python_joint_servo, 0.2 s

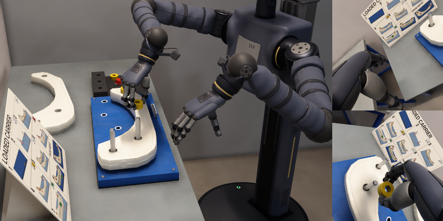R joints 105 20 -97 95 -108 70 -116, 579 13 197, -1 -1 -100, 96 27 -1, 33, tips 15 23 125, 24 70 125, 6 71 125, -10 41 60, -21 40 55. L joints 67 55 -30 93 72 -93 4, 579 355 257, 0 0 -100, -94 35 0, 96, tips 15 12 123, 21 -106 124, 4 -106 125, -13 -107 122, -28 -104 102. Torso joints 625. Base. Camera 1198 1229 903, -45 -76 -47, -86 51 1
right.servo_j([1.841, 0.350, -1.691, 1.652, -1.889, 1.216, -2.020])
right.gripper.move(0.033)
right.move_thumb(0.015, 0.023, 0.125)
right.move_index(0.024, 0.070, 0.125)
right.move_middle(0.006, 0.071, 0.125)
right.move_ring(-0.010, 0.041, 0.060)
right.move_little(-0.021, 0.040, 0.055)
left.servo_j([1.163, 0.961, -0.528, 1.615, 1.259, -1.618, 0.063])
left.gripper.move(0.096)
left.move_thumb(0.015, 0.012, 0.123)
left.move_index(0.021, -0.106, 0.124)
left.move_middle(0.004, -0.106, 0.125)
left.move_ring(-0.013, -0.107, 0.122)
left.move_little(-0.028, -0.104, 0.102)
torso.move(0.625)
base.move(0.000, 0.000, 0.000)

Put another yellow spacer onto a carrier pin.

right.servo_j([1.819, 0.299, -1.693, 1.591, -1.903, 1.187, -2.044])
right.gripper.move(0.017)
right.move_thumb(0.016, 0.031, 0.124)
right.move_index(0.023, 0.067, 0.125)
right.move_middle(0.006, 0.068, 0.124)
right.move_ring(-0.010, 0.041, 0.061)
left.servo_j([1.164, 0.961, -0.528, 1.617, 1.260, -1.618, 0.065])
